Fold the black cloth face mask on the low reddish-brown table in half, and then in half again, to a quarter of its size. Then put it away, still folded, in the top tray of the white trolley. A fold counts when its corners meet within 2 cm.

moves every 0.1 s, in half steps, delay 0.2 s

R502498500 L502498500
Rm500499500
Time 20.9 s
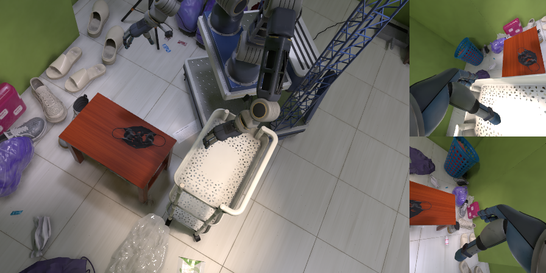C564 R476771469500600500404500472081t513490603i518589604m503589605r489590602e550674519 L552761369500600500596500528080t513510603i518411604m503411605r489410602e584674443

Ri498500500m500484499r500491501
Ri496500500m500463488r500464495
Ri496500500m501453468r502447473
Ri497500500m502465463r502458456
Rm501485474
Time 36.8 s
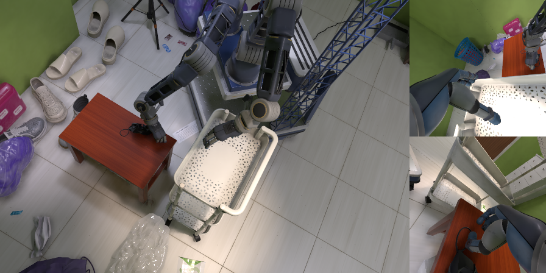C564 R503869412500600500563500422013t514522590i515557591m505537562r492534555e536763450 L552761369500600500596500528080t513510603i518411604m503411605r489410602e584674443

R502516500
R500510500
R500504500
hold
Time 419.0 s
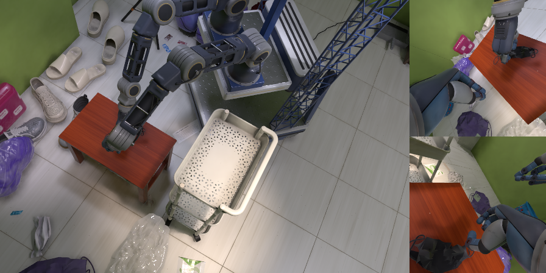C564 R466844408500600500479500402012t523527593i513565596m506536569r492533558e494742488 L462816374526595485582470452000t508464604i514459605m505462555r492464549e519729420

Rt512548471i507538483m499582503r494581518
Rt493537477i506519487m503556481r496569493
Rt489520487i504507493
Rt491507496i502503497m501508492r500511491
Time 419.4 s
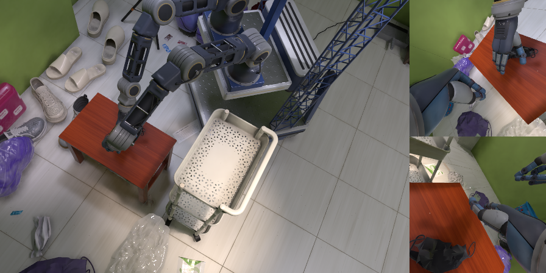C564 R466844408500600500479500402028t557580566i520618584m502621593r486607594e494742488 L462816374526595485582470452000t508464604i514459605m505462555r492464549e519729420

Rt495502500r500506494
hold
R509498514502500500500
R523496532506500499500
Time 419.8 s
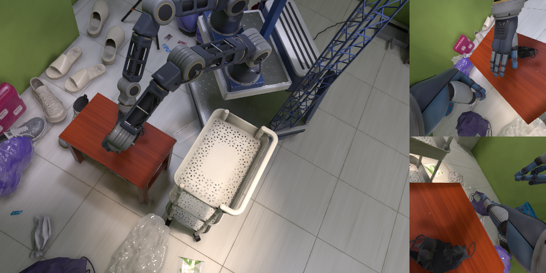C564 R466844408500600500479500402026t547587563i522621581m503629585r486620583e494742488 L462816374526595485582470452000t508464604i514459605m505462555r492464549e519729420

R537496550511500498500t500500499
R547496563513500497500
R551496570515500497500
R551496570515500497500
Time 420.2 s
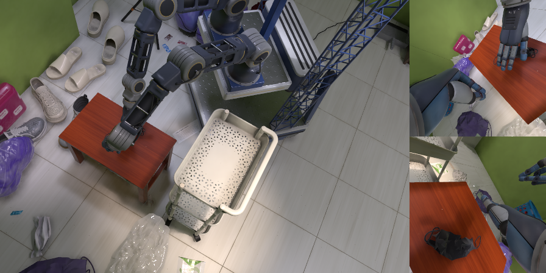C564 R473844418501600507479507403026t546587562i522621581m503629585r485621582e495733490 L462816374526595485582470452000t508464604i514459605m505462555r492464549e519729420

R552504568515500496500t499501500
R550518566515502496500
R542542549511500498500t500500501
R528566529
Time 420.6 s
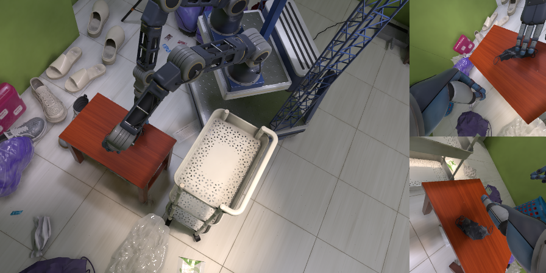C564 R485846434504598518479519404025t546587562i522621581m503629585r486621582e499725490 L462816374526595485582470452000t508464604i514459605m505462555r492464549e519729420

R519568517
R512552511
R507530506t500500499
hold
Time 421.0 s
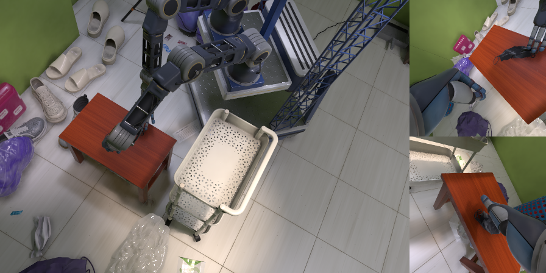C564 R489859439504598520479521404026t547587563i522621581m503629585r486621582e497734487 L462816374526595485582470452000t508464604i514459605m505462555r492464549e519729420

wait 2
R500498500
hold
R500498498
hold
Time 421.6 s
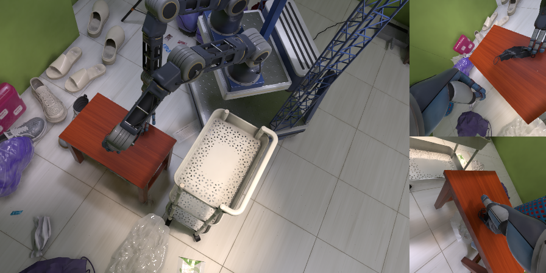C564 R489861439504598520479521404026t547587562i522621581m503629585r486621582e497735487 L462816374526595485582470452000t508464604i514459605m505462555r492464549e519729420

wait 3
Lt505494498i501503499
Lt503507502i499488503m500501502r500501501
Lt502523503i497471503m500501504r500501502
Lt500538501i498461500m500500505r500501504
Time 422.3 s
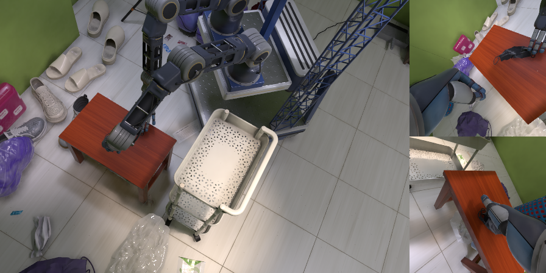C564 R489861438504598520479521404026t547587562i522621581m503629585r486621582e497735487 L462816374526595485582470452000t509465605i514456606m505463555r492465549e519729420

Lt502537498i499465496m500500503r500501505
Lt503525496i501479496m500500502r500501504
Lt502514497m500500503
Lr500500501
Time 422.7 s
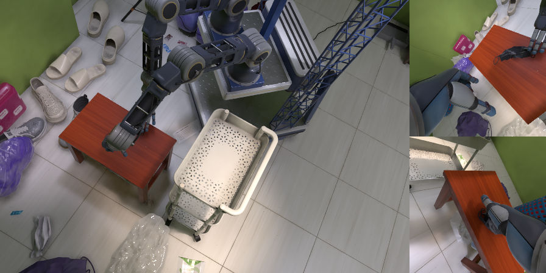C564 R489861438504598520479521404026t547587562i522621581m503629585r486621582e497735487 L462816374526595485582470452052t512504605i512415605m505463560r492466554e519729420

hold
hold
L500500502
L497506505499494498500
L489518512497484497500
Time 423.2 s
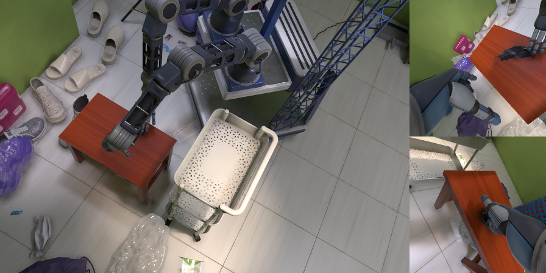C564 R489861438504598520479521404026t547587562i522621581m503629585r486621582e497735487 L462817374526595485582470452061t512511603i513411604m505463563r492466555e519729420

L484530517496476499500
L478542522496468499500e486514517
L473550526494458499500e481518520
L469558534492452500500e475520527
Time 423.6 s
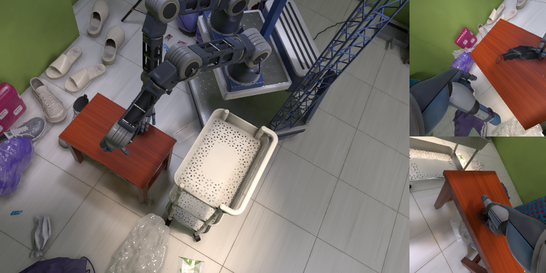C564 R489861438504598520479521404026t547587562i522621581m503629585r486621582e497735487 L459823377530595488589467468061t512511603i513411604m505463563r492466555e516732423

L468562538491450504500e476520533
L469564542492446508500e473522537
L469564544491444512500e472524541
L471558542492446517500e474524541
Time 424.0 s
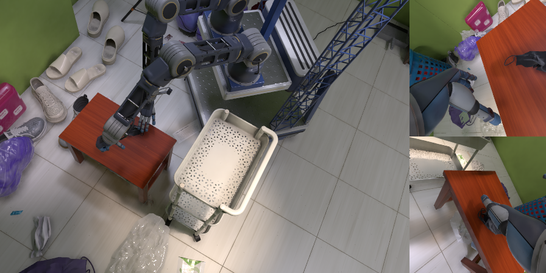C564 R489861438504598520479521404026t547587562i522621581m503629585r486621582e497735487 L452838386532595495595469506061t512511603i513411604m505463563r492466555e510736430

L475556543493448519500e476526541
L478548542493452521500e478524540
L480542540495458521500e482522539
L485534536495462521500
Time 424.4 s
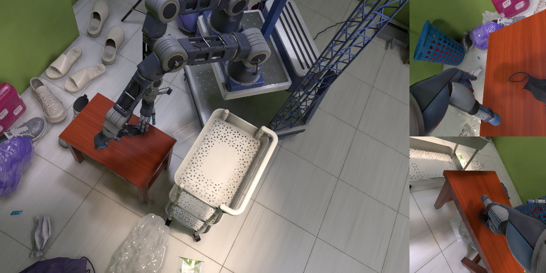C564 R489861438504598520479521404026t547587562i522621581m503629585r486621582e497735487 L445850395519598500588483544061t512511603i513411604m505463563r492466555e505741439

L489526530497468522500
L492518525498476518500
L494512517499484514500e493512519
L497506514500492508500e492512515
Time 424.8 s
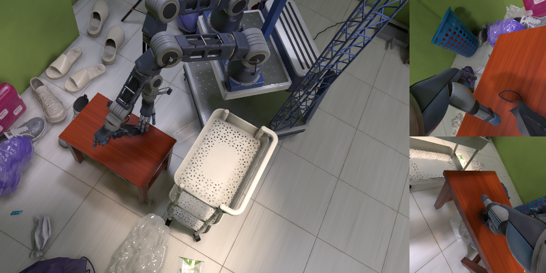C564 R489861438504598520479521404026t547587562i522621581m503629585r486621582e497735487 L442857402504600500576497565061t512511603i513411604m505463563r492466555e502745445

L499500506499496504500e499502504
L500498502e500502502
Le500502502
hold
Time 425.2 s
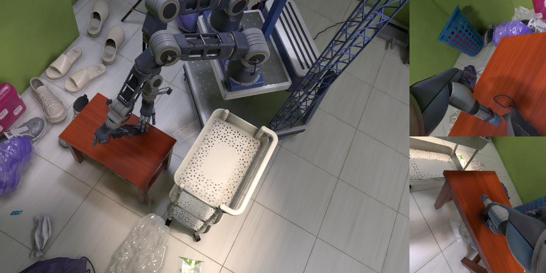C564 R489861438504598520479520404026t547587562i522621581m503629585r486621582e497735487 L441858403500600500573500568061t512511603i513411604m505463563r492466555e502746447

hold
hold
Re494506507
hold
R500502502
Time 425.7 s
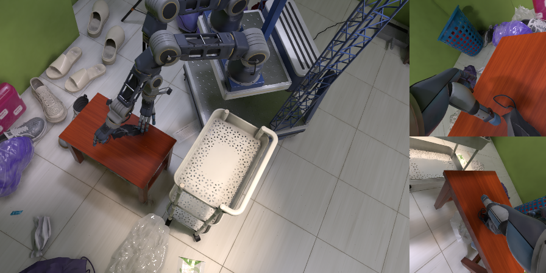C564 R489861438504598520479520404026t547587562i522621581m503629585r486621582e496735487 L441858403500600500574500568061t512511603i513411604m505463563r492466555e502746447

R500506500501500504500
R501514502502500509500
R503518503503498511500
R501520502503496511500
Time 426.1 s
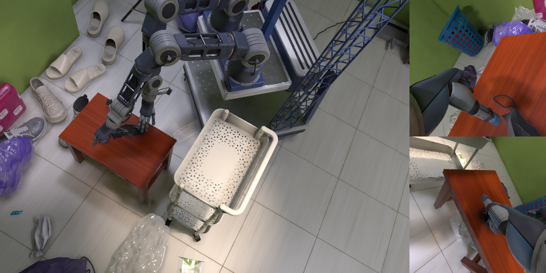C564 R489862438502598521479520404026t547587562i522621581m503629585r486621582e497736485 L441858403500600500574500568061t512511603i513411604m505463563r492466555e502746447

R500520502502498511500e506518483
R500518502502498509500
R501514502502498507500
R501508502
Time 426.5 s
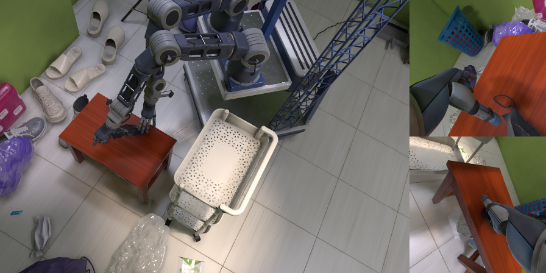C564 R489867439494597522479521405026t547587562i522621581m503629585r486621582e499739481 L441858403500600500574500568061t512511603i513411604m505463563r492466555e502746447

R502502500500500502500
hold
hold
hold
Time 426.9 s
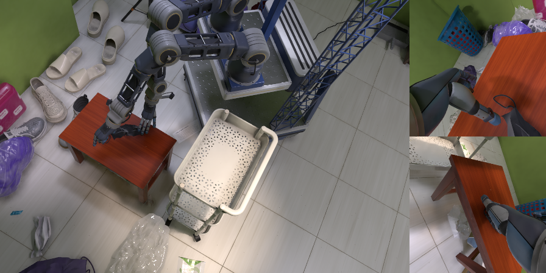C564 R489868439491597523479521404026t547587562i522621581m503629585r486621582e500740480 L441858403500600500574500568061t512511603i513411604m505463563r492466555e502746447

hold
R500500500
R500504500
R500506502
R500506502
R502506500
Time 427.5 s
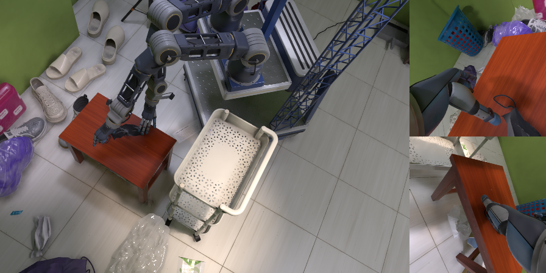C564 R489870439491597523479521405026t547587562i522621581m503629585r486621582e500741480 L441858403500600500574500568061t512511603i513411604m505463563r492466555e502746447

R502506500
R500506500m501499501
R500506500m501498502
Ri500497503m501497503
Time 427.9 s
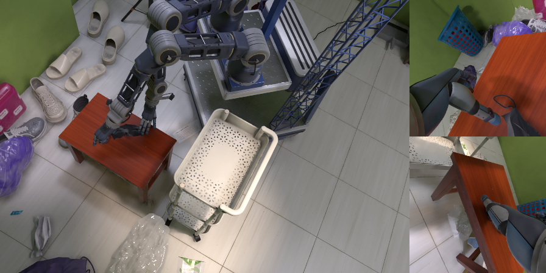C564 R489871439491597523479520404026t547587562i522621581m503631583r486621582e499743480 L441858403500600500574500568061t512511603i513411604m505463563r492466555e502746447

hold
Ri501498501m501498503
Ri501501498m502498503
hold
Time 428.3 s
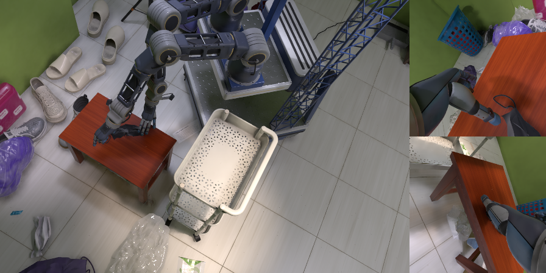C564 R489871439491597522479519404026t547587562i522620582m503631583r486621582e499743480 L441858403500600500574500568061t512511603i513411604m505463563r492466555e502746447

R501504502i501500500m502496505
R502506500i500501500 Le502500490
R502506500i500499501m501495506
Ri500499501 Le507496479
R503506503 Le509496471
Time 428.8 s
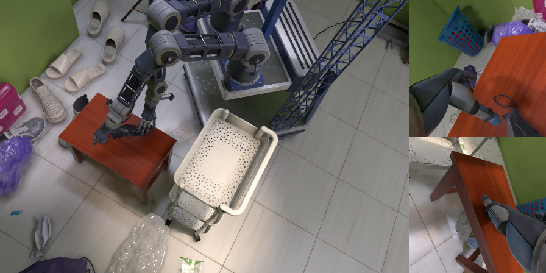C564 R489871439491597521479519404027t547587562i523621581m503631583r486621582e499744480 L441858403500600500574500568061t512511603i513411604m505463563r492466555e502746446

Rm502494507 Le509498471
R501506502i500500501 L502500500500498500500t500493501i499506501e510498478
R501508502 L502508500500490500500t501488498i500511496e498512500
Rm502493507 L502520500500482500500t500485492i500512494e490522524
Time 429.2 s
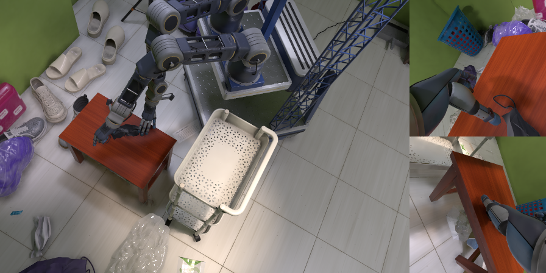C564 R489871439490597521479518404027t547587562i523621581m503631583r486621582e498744481 L441858403500600500573500568058t513509604i513413604m505463563r492466555e504745440

Ri499498502m502493508 L502530500500472500500t500487488i500513487e481540545
Ri499497503m502492508 L502534500500468500500t500489489i500511490e485544537
Ri499498502m502492509 L501534502500472500500t501489494i501510494e493542513
Ri500500499m502491509 L504532501500478500500t501490497i501509498
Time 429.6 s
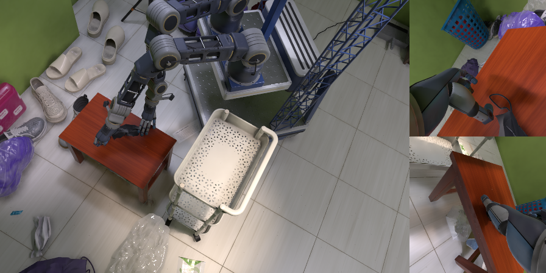C564 R489871439490598520479517404026t547587562i522620582m503630584r486621582e498744481 L441864403500600500559500581031t513491593i513432593m505463563r492466555e501752447

L504530501500488500500t501489499i501510500
Rm502491509 L502524500t500499499i500501499m500500499
L500516500t500498499i501502499m500500497r500500498
L500510500t500498500i500503500m500501500r500500501
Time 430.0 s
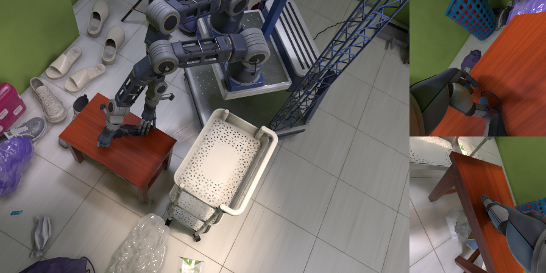C564 R489871439490598520479517404026t547587562i522620581m503630584r486621582e498744481 L442871403501600500550500586015t514480591i514441592m505463563r492466555e501759446

Rm503491510 Lt500498500m500500501r500500501
L501502502t500497500i500503501r500500501
Lt500499500i500501500
Lt500496499i500503499m500500498r500500498
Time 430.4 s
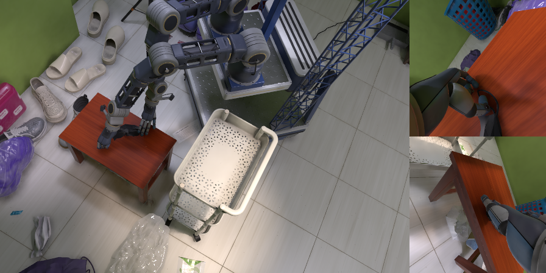C564 R489871439490598520479517404026t547587562i522620581m504630584r486621582e498744481 L441872403500600500550500586012t514478590i514444591m505463562r492466556e501761445

Lt501495498i501505498m500500497
Li501504499r500500497
Li500503500m500500497
Lr500500498
Rm502490510 Lt500499501i500501501m500500497r500500498
